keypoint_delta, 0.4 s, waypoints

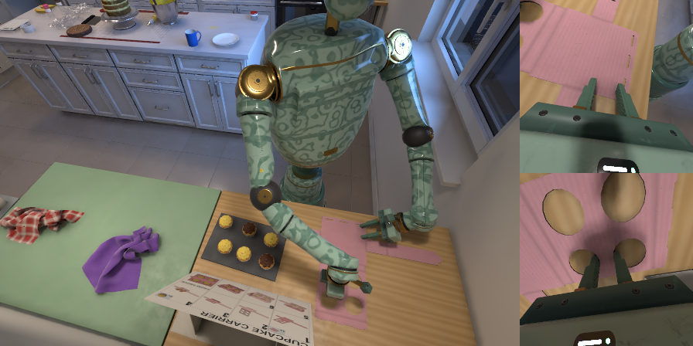R 200 927 226, 0 100 -1, -23 -1 -97, 27. L 363 923 424, -71 70 10, 14 0 99, 36. Base. Camera 940, -3 79 62, 100 4 0

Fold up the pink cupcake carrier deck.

R500501499500500492504501511 L499506500500502494502502503 B500500500
